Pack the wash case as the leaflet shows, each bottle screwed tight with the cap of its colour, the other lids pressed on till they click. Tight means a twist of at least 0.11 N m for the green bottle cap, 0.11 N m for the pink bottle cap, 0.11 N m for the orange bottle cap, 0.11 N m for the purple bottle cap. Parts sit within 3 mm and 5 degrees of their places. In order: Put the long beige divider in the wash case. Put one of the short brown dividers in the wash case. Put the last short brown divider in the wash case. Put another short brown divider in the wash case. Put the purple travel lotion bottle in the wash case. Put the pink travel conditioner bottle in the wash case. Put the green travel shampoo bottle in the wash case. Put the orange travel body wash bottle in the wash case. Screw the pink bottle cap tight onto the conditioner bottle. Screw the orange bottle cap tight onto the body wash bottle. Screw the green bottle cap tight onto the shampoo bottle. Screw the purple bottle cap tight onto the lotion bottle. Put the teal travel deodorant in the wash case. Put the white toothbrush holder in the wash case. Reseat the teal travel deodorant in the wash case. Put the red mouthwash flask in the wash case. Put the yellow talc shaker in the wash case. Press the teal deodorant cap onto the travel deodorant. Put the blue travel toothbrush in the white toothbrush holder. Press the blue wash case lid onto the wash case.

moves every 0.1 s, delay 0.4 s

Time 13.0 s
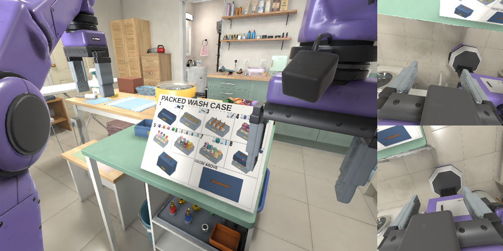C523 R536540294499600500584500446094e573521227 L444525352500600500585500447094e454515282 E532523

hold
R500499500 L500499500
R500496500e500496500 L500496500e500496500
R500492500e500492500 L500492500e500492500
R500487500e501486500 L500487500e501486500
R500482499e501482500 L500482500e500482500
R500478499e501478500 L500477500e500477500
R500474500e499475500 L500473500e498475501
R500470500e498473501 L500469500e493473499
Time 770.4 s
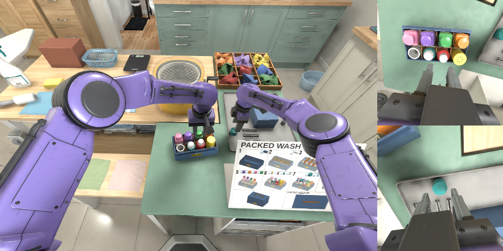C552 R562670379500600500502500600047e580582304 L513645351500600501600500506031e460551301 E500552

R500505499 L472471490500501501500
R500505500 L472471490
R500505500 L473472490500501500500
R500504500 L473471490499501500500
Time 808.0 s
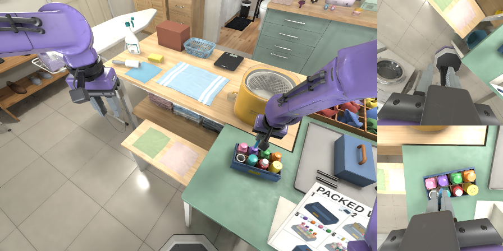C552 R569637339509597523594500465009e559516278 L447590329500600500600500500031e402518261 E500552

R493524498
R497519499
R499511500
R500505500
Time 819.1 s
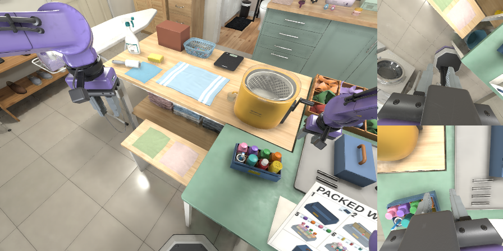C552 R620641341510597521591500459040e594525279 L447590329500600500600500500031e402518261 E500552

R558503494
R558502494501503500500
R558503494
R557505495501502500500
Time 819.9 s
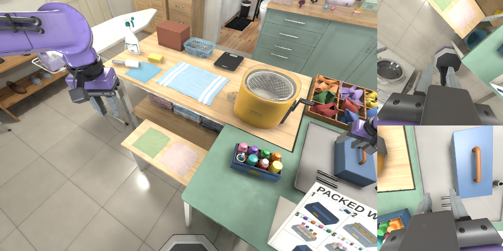C552 R660644338511597521589500454040e615539273 L447590329500600500600500500031e402518261 E500552

R534517501
R525515502
R514509502
R506504501
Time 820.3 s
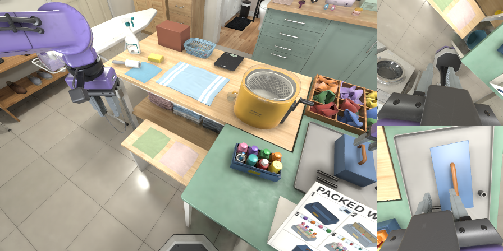C552 R678647337511597520588500453040e622554273 L447590329500600500600500500031e402518261 E500552

hold
hold
hold
hold
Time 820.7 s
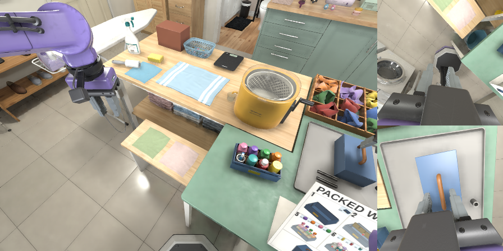C552 R688653337511597520588500452040e623568275 L447590329500600500600500500031e401518261 E500552

R500502501
R500503501
R499505500
R499506500
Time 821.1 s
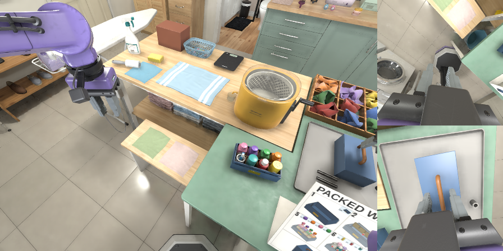C552 R689653337512597521588500452040e623569275 L447590329500600500600500500031e402518261 E500552

R499507500
R500507500
R500507500
R500507500
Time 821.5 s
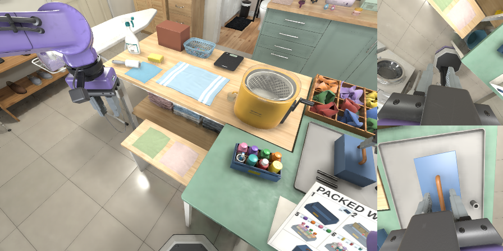C552 R689654338512597521588499453040e623570275 L447590329500600500600500500031e402518261 E500552

R499507500
R499507500
R499507500
R500507500
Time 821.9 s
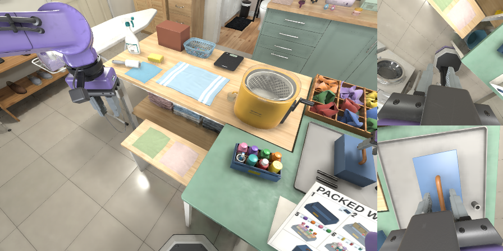C552 R689657338512597521588499452040e623572276 L447590329500600500600500500031e402518261 E500552

R500507500
R500507499
R500507499
R500507499
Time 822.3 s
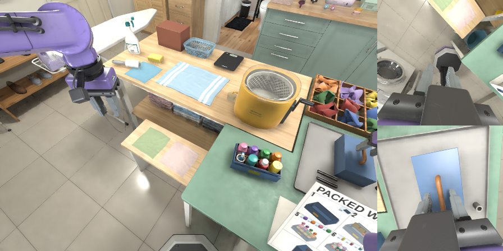C552 R688659338512597521588500452040e623574276 L447590329500600500600500500031e402518261 E500552

R500507500
R499506500
R499506500
hold
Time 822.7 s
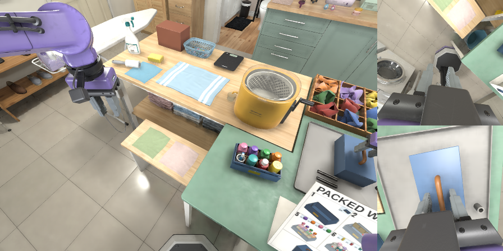C552 R688662337512597521588499453040e622576277 L447590329500600500600500500031e402518261 E500552

hold
hold
R500500500
hold
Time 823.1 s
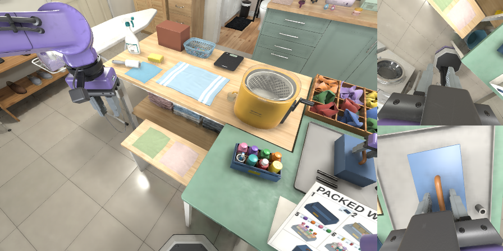C552 R688664337512597521588500452040e622578277 L447590329500600500600500500031e402518261 E500552

R500500500500501500460
hold
hold
hold
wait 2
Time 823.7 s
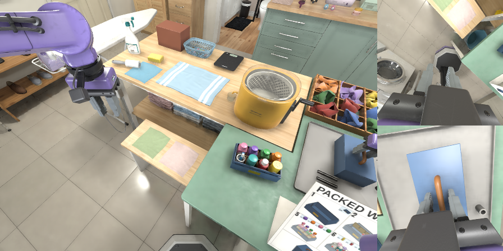C552 R688664337512597521588500452019e622579277 L447590329500600500600500500031e402518261 E500552

R500498500
R500496500
R500492500
R499488500
R499486499
R499484499
R499484499
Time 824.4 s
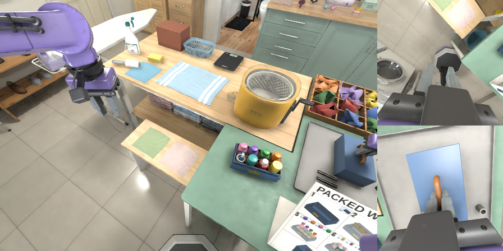C552 R688664337512597521588500452011e622578277 L447590329500600500600500500031e401518261 E500552

R500484500
R500485500
R500487500
R499489500
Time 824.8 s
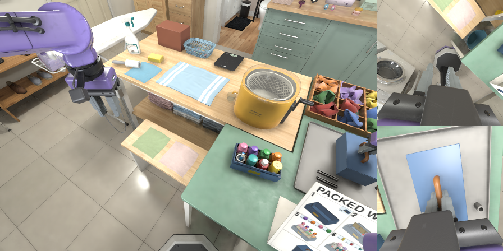C552 R688660337512597521588499452011e622573276 L447590329500600500600500500031e402518261 E500552

R500492500
R499495500
hold
hold
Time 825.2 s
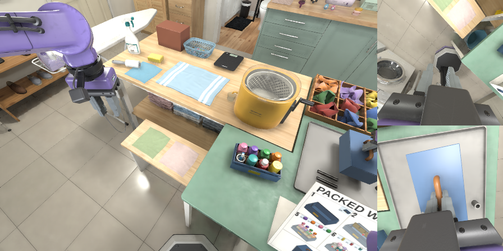C552 R688655337512597521588500452011e623569275 L447590329500600500600500500031e401518261 E500552

R500499500
hold
hold
R497496500500498500500
